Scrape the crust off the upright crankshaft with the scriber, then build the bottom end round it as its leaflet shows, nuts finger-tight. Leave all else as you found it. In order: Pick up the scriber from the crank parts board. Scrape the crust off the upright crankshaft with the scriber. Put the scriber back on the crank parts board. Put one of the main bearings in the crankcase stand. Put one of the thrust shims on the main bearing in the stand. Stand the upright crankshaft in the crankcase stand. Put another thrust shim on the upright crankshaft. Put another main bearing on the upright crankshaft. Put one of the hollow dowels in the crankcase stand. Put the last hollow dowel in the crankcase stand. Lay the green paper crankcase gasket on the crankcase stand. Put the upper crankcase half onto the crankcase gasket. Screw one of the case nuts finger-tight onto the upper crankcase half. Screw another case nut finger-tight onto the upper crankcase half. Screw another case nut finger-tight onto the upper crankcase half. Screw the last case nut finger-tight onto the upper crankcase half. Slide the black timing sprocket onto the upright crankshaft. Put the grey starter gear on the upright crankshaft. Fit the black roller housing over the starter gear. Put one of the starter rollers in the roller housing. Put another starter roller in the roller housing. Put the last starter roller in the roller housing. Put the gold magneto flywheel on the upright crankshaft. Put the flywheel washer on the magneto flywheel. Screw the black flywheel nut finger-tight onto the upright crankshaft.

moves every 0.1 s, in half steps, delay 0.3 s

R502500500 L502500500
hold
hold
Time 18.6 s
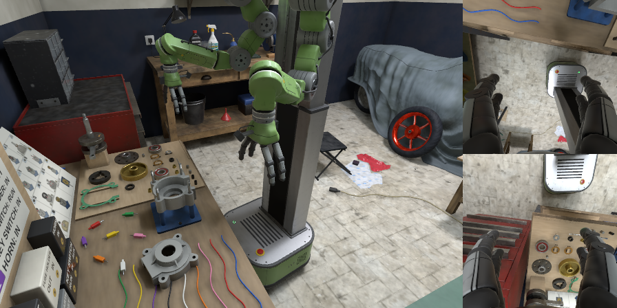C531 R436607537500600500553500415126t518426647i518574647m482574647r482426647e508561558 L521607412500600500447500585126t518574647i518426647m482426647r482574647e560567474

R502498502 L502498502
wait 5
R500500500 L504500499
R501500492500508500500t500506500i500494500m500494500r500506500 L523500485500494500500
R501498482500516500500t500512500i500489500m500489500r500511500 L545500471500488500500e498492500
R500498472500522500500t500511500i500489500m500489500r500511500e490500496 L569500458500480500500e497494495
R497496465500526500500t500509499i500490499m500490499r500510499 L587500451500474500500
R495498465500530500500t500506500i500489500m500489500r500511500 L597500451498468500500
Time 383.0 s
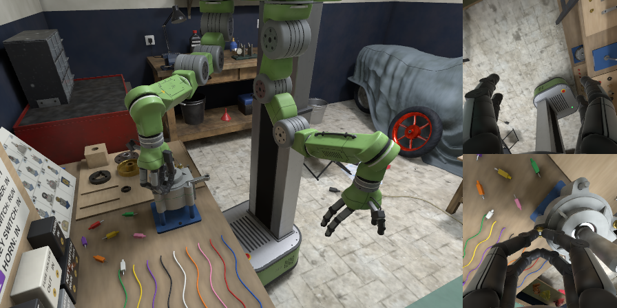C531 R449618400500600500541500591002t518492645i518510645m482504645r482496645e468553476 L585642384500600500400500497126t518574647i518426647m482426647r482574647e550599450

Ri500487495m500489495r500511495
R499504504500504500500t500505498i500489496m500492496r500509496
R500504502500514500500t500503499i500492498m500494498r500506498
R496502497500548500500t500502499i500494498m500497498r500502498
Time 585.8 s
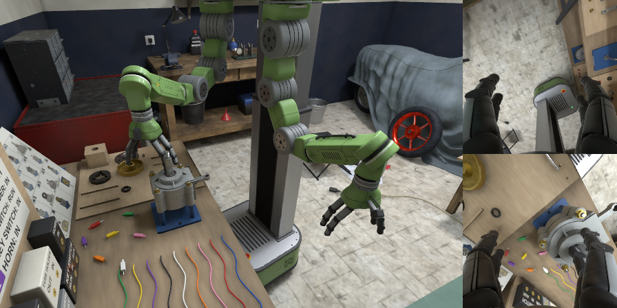C531 R435614429500600499597500475126t518424646i518574647m482560651r482427647e464576496 L585642384500600500400500497126t518574647i518426647m482426647r482574647e551605448

Rm500521493
Rm500524492
Rm500524491
Rm500520493
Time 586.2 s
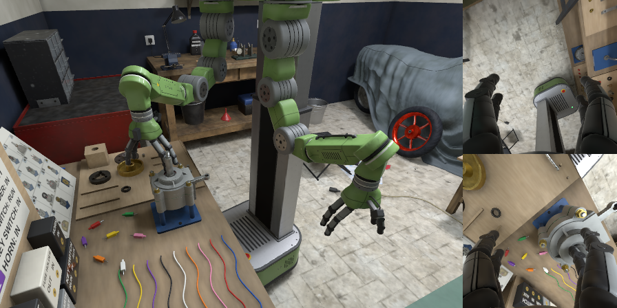C531 R435614429500600499597500475126t518426646i518574647m482560651r482426647e464576496 L585642384500600499400500497126t518574647i518426647m482426647r482574647e551605448

R503498496500500502500t500501500i500499500m500516494
hold
Rm500514495
Rm500512495
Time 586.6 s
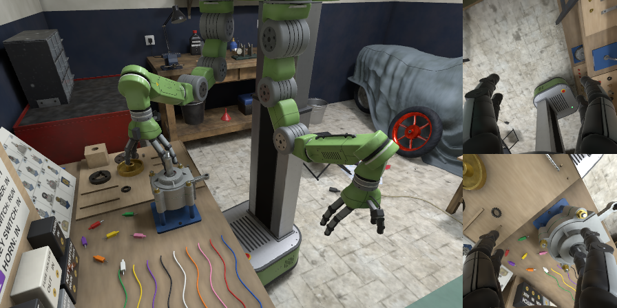C531 R435613429500600499597499475126t518426646i518574647m482563651r482426647e464576496 L585641384500600499400500497126t518574647i518426647m482426647r482574647e551605448

Rm500513495
hold
Rm500515496
Rm500514496
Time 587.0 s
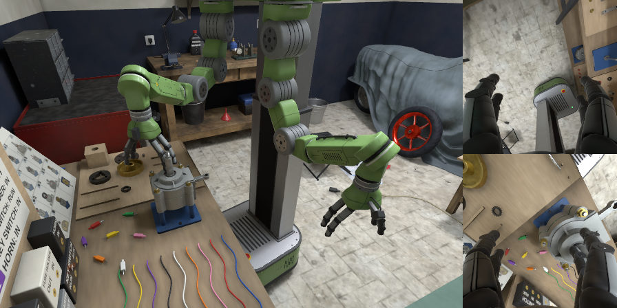C531 R434613429500600499597500476126t518427646i518573647m482561650r482426647e464576496 L585642384500600500400500497126t518574647i518426647m482426647r482574647e551605448

hold
Rm500514495
hold
R505500505t500504500i500498500m500510496r500503500
R493500525t500509500i500492500m500503496r500508500
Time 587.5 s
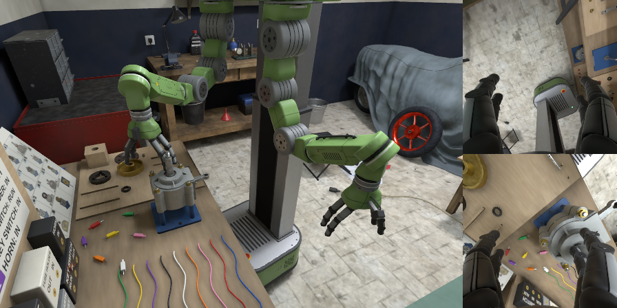C531 R434613429500600499597500476126t518427646i518573647m482562650r482426647e464576496 L585642384500600500400500497126t518574647i518426647m482426647r482574647e551605448

R479500549500498500500t500513500i500489500m500498497r500512500e497494538 Le500502500
R458500574t500511500i500489500m500494498r500511500e494486556 Le500504500
R443506589500496500500t500508500i500490499m500490499r500511500e491490561 Le500504498
R427520586500494498500t500505500i500490500m500490500r500511500
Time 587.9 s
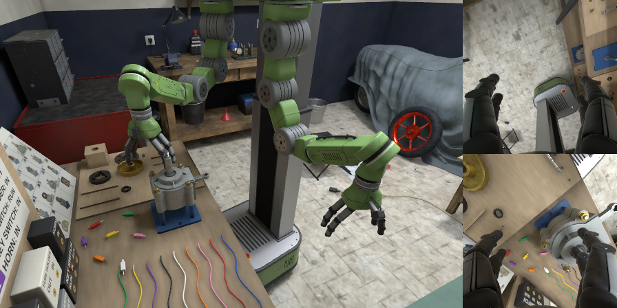C531 R433613432500600499597500476117t518434647i518567647m482564648r482433647e464576498 L585642384500600500400500497126t518574647i518426647m482426647r482574647e551605448

R419536564502494498500t500504500i500489500m500489500r500511500
R421558520502492500500t500505500i500488499m500488498r500511499
R431574479502492502500t500507500i500489495m500489494r500511494
R443584455500492502500t500508500i500488489m500488488r500512489
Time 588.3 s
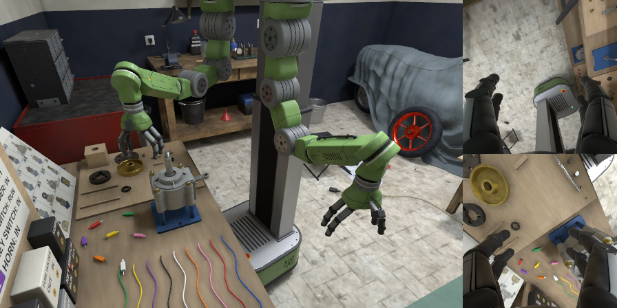C531 R421616448501600498598499479093t518445647i518554647m482553647r482447647e462575510 L585642384500600500400500497126t518574647i518426647m482426647r482574647e551606448

R452588451498494502500t500508497i500487485m500488486r500513485
R457590466498494502500t500508494i500490489m500494492r500509490
R458584486t500509491i500497495m500496496r500503495
R467568504497496504500t500510488i500498499r500502499
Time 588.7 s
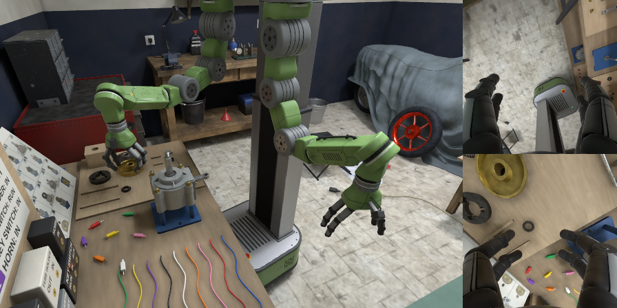C531 R407632443501600500599499485068t518453647i518537639m482536638r482463639e453578506 L585642384500600500400500497126t518574647i518426647m482426647r482574647e551606448

R477548512t500510494i500497499m500498499r500501499
R490524510t500505502i500491497m500493497r500507497
R499508506t500497502i500500499m500499500r500501500
Rt500501496i500502501m500501500
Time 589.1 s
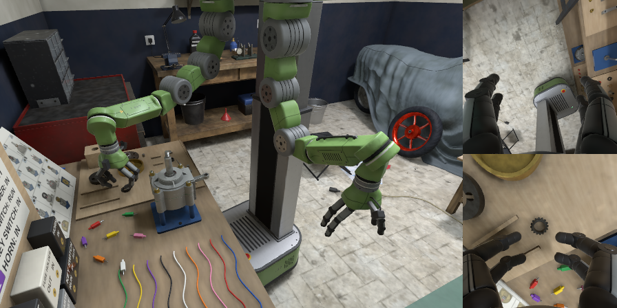C531 R399648441501600500599499488048t518467635i518530631m482530631r482470631e447578501 L585642384500600500400500497126t518574647i518426647m482426647r482574647e551606448

Rt500503494i500498500m500496499r500503499
R500500500t500503495i500502501m500501500r500498500e500512500 Le501510494
R502512500
R504524501r500497501
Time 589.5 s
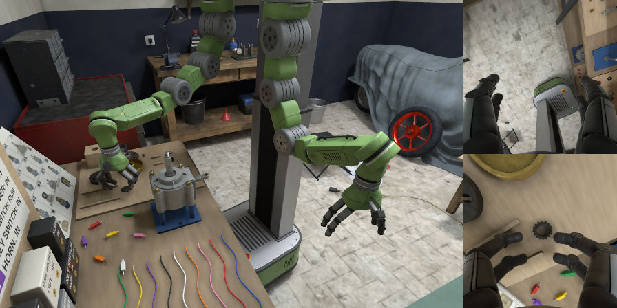C531 R398650442500600500599500488043t518469634i518528630m482528631r482472630e447580501 L585642384500600500400500497126t518574647i518426647m482426647r482574647e551606448

R502524500
R502520502m500501500
R502510502
R502502502498500500500
